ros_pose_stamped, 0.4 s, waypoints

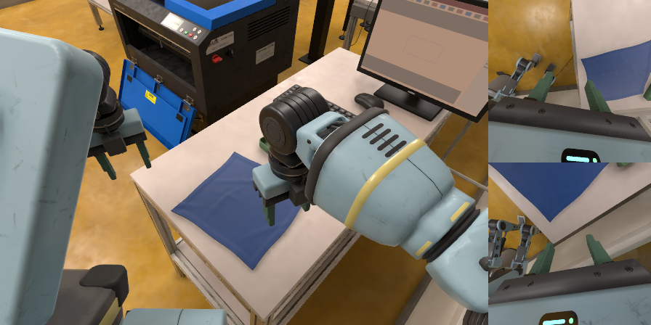R 377 -393 203, -4 -6 -100, 41 -91 4, 62. L 484 -70 196, -4 -5 -100, 41 -91 3, 62. Camera 90 -320 663, 66 1 -75, 1 -100 -1
right_pose: {position: {x: 0.3769, y: -0.3926, z: 0.2028}, orientation: {x: 0.977, y: 0.211, z: -0.026, w: 0.026}}
right_gripper: {position: 0.0619}
left_pose: {position: {x: 0.4844, y: -0.0703, z: 0.1959}, orientation: {x: 0.977, y: 0.210, z: -0.024, w: 0.020}}
left_gripper: {position: 0.0622}

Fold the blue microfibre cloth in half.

right_pose: {position: {x: 0.3600, y: -0.3464, z: 0.1234}, orientation: {x: 0.924, y: 0.376, z: -0.047, w: 0.045}}
right_gripper: {position: 0.0408}
left_pose: {position: {x: 0.4874, y: -0.1142, z: 0.1210}, orientation: {x: 0.925, y: 0.376, z: -0.043, w: 0.040}}
left_gripper: {position: 0.0412}
